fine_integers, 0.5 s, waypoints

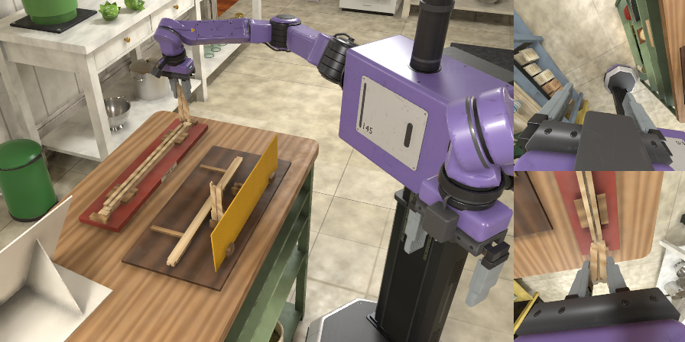R 342 -669 144, -11 -8 -99, 62 -79 0, 28. L 423 407 403, 0 0 -100, 0 -100 0, 94. Base. Camera 854 673 899, -40 -69 -60, -86 51 -2
34168,-66856,14389,29208,10103,-2023,2762,42290,40687,40318,31415,3,-5,9400,0,0,0

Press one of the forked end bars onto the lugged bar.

34316,-66724,13284,29265,9985,-1916,1637,42287,40705,40314,31411,7,-7,9400,0,1,0
